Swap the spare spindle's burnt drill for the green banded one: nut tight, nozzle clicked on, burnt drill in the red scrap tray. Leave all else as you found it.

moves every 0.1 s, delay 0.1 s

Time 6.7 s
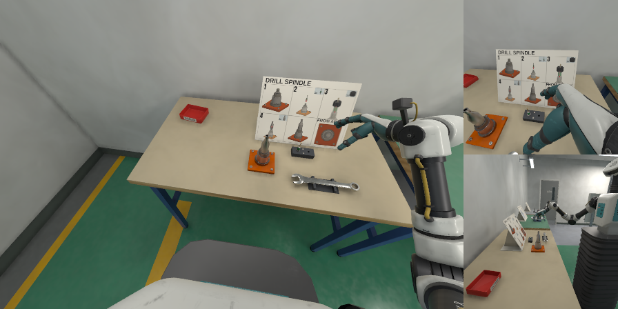C551 R592601355442579519531500595096t515488623i524605624m506606625r490541566l478539560e607604252

B491551512
B492543510
B494535508
B496526506
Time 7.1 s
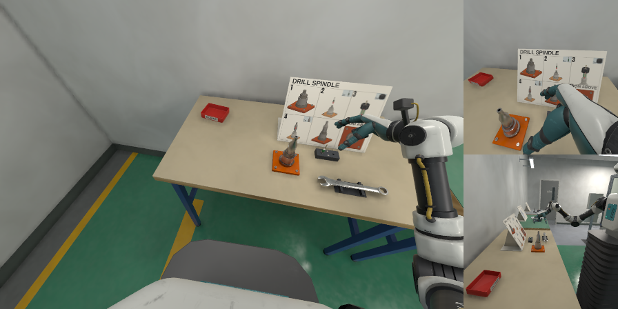C551 R593601355442579519531500595096t515488623i524605624m506606625r490541566l478539560e607604252

B497515504
hold
hold
hold
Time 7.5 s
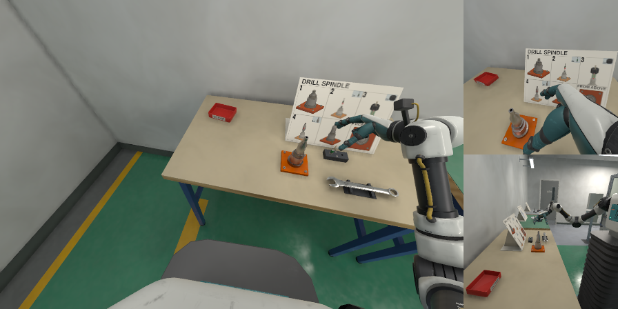C551 R593601355442579519531500595096t515488623i524605624m506606625r490541566l478539560e605604252

hold
hold
hold
hold
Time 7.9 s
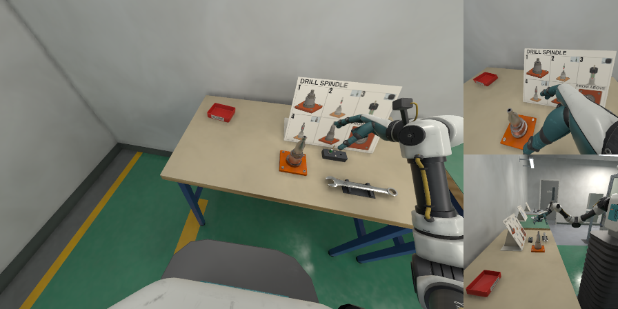C551 R592602355442579519531500595096t515488623i524605624m506606625r490541566l478539560e603604252

hold
hold
hold
hold
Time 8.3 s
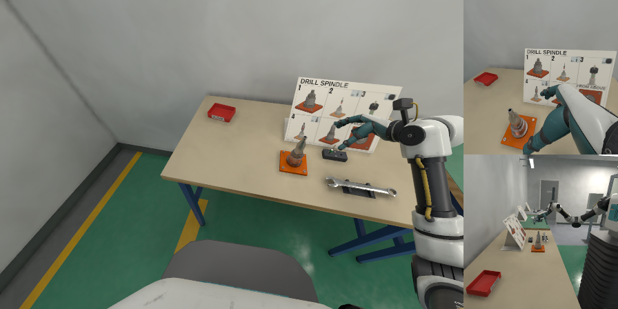C551 R592602355441579519531500595096t515488623i524605624m506606625r490541566l478539560e603604252

R493501503t500508501i500489501m500492500
R487505506t500512501i500485501m500488500
R480512511t500512501i500486500m500488500
R475518514500499500500t500512500i500489500m500488500
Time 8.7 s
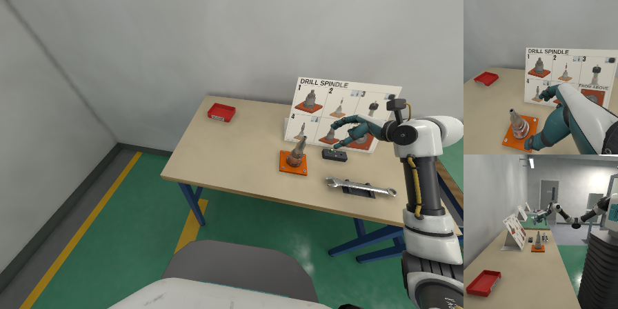C551 R589603357441579519531500595083t515497624i524593626m506597625r490541566l478539560e601606254

R473522513t500507500i500495500m500489500
R475523511t500506500i500496500m500495500
R480519507t500501500i501500500
R486513503t500510500i500495500m500497500r500500499l500500499
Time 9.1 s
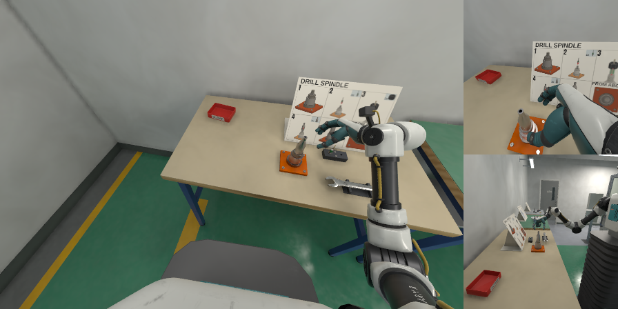C551 R580612362441579518530501595065t515506624i524585625m506587625r490541566l478539560e588614260

R493506501t500503500i500499500m500497500r500499500l501500500
Rt500511500i499494500m500494499r500500499l501500499
Rt500498500i500501500m500499500r500500501l500500501
Rm500501500
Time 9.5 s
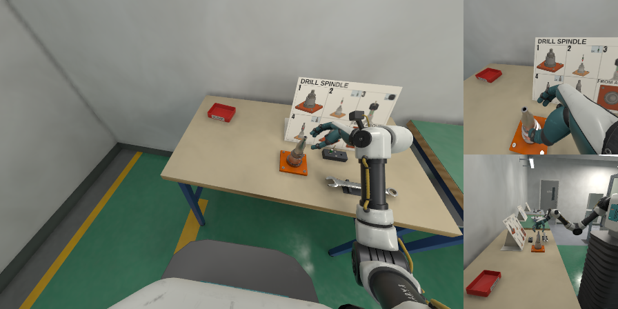C551 R578615363441579518530501595054t515513624i523582625m506583625r490540566l479539559e583617261

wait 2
Rl501500500
hold
R499498499
R497502500t500505500i500495500m500495500
R493508501501500499500
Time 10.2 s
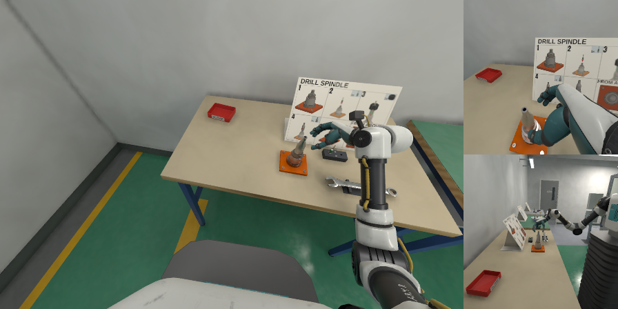C551 R578615363441579518530501595060t515509624i524584625m506585625r490540567l479539560e583617262

R487516504t500505500i500495500m500495500
R482522505t500504500i500495500m500495500
R481522505t500504500i500497500
R485518504t500509499i500495499m500496499r500500499l500500499
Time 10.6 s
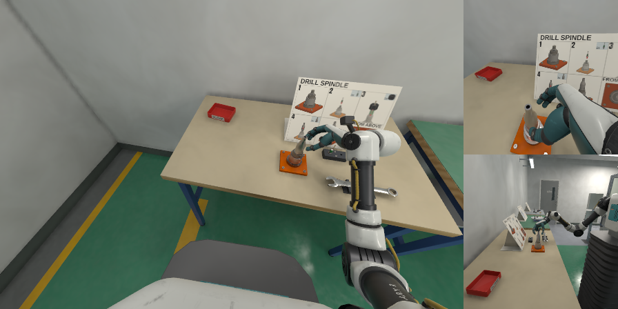C551 R574621364442579519530500595049t515515624i524578625m506579625r490540567l479539560e577620262

R491510502t500502500i500499500m500499500
R495504500t501510498i499495499m500495499r500500498
Rt500497501i500501501m500500501r500500501
Rt500497500r500500501
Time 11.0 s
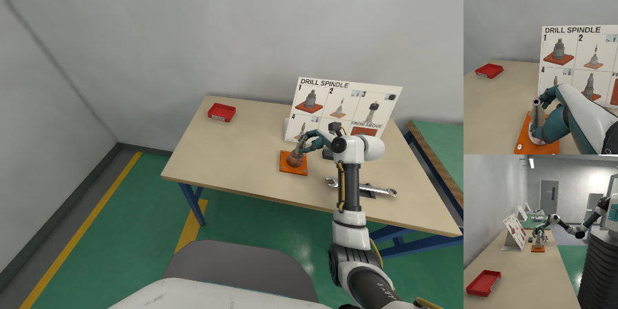C551 R570627365442579519530500595039t515521624i524574625m506575625r490540566l479539559e572623262

Rt499495501r500500501
Rt500506500i500494500m500494500
Rt500512500i500486500m500488500
Rt500513500m500487500
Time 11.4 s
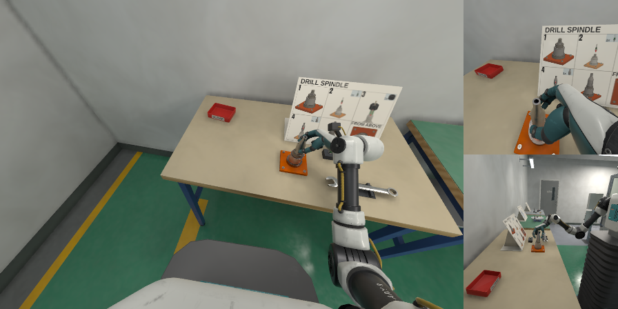C551 R570627366442579519531500595040t515519624i524574626m506574626r490540566l479539559e572623262

Rt500502499i500499499m500500499
Rt501513496i499497497m500497497r500500498l500500499
Rt502526491i498491496m500491495r500500497l500500497
Rt503533487i498486495m500486494l501500497
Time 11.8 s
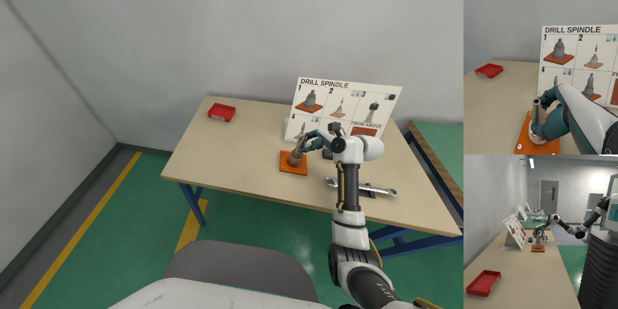C551 R570627365442579519530500595029t515524624i524567625m506568625r490540566l479539559e572623262

Rt503531489r500500497
Rt503532488i498484495m499485494r500500497l501501498
Rl501501498
Rr500500497l500500498
Rr500500497l500500498
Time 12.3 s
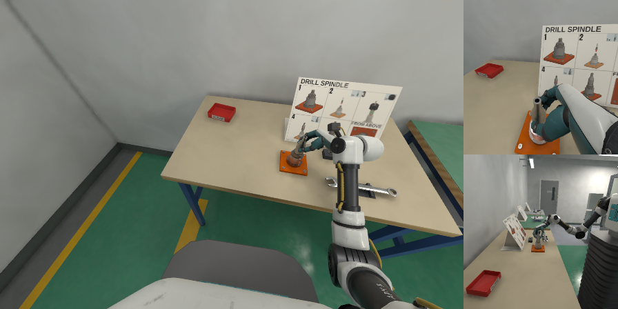C551 R570627365442579519530500595025t515526624i524566625m506567624r490540561l479540555e572623262

R500495500
R500490500r500501497l500501498
R500485500
R500479500
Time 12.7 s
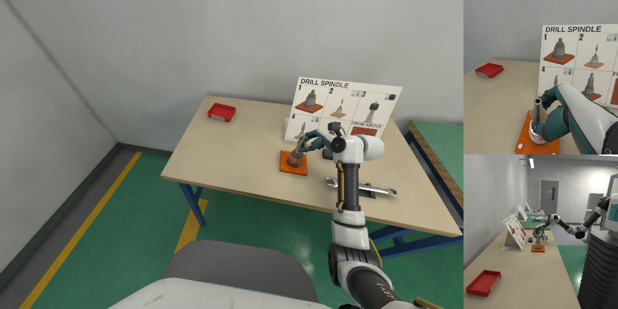C551 R570626365442579518530501595025t514526624i523566625m505567625r490540558l479540552e572623262

R499468500
R500459499r499501499l500501499
R500452499
R499443500
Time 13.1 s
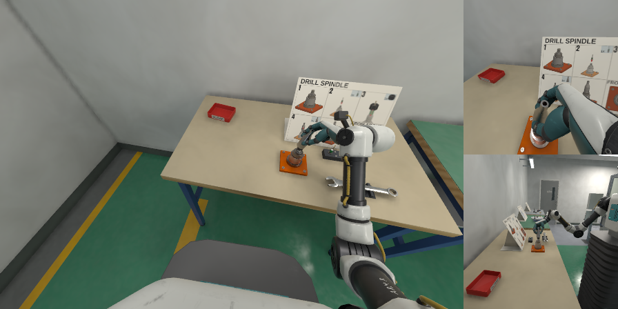C551 R570615366442579519531499595023t515527624i524563624m505567625r490541557l478541551e573620265

R492445492i498489497m500484494r500502499
R480458477m500482493
R469477463500500499500
R463494455499500498500
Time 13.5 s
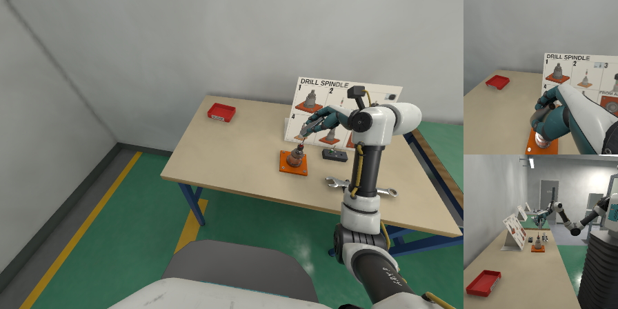C551 R566597360442579519531499595022t516529624i523562624m504568625r490543556l478542551e575616271

R464512456
R467529462499499499500
R476544472
R486554484
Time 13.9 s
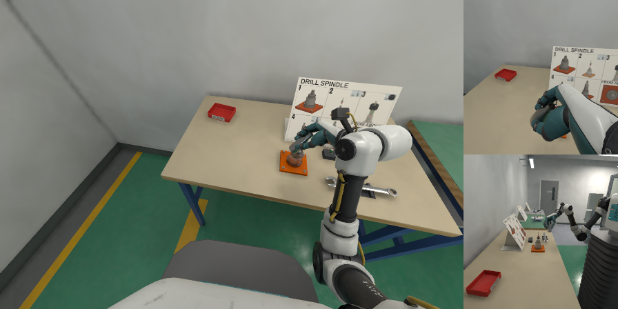C551 R553603345444580519531499595022t516529624i523562625m504568625r490543556l478542551e563625264

R494560493t501529489
R497561498
R498559499
R499554499500500499500
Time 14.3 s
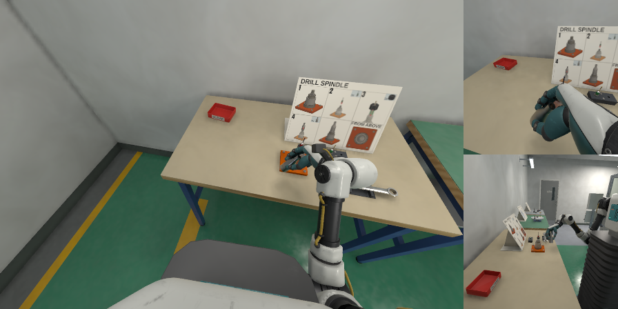C551 R551627342443580518530500595022t515529624i523562625m504569625r490543556l478542551e554632247

R499545499
R499532499
R499522500
R499514500
